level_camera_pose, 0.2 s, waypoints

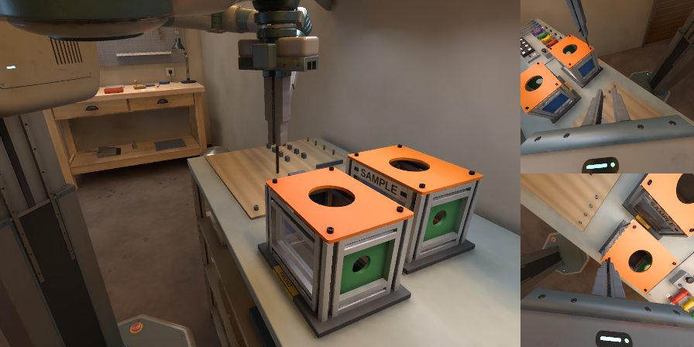R 27 163 523, 0 100 0, 80 0 -60, 4. L 56 141 826, -23 71 -67, -95 0 32, 20. Base. Camera 422, -1 41 91, 100 3 0
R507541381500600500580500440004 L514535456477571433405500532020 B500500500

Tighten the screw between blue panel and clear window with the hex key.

R507541381500600500579501439000
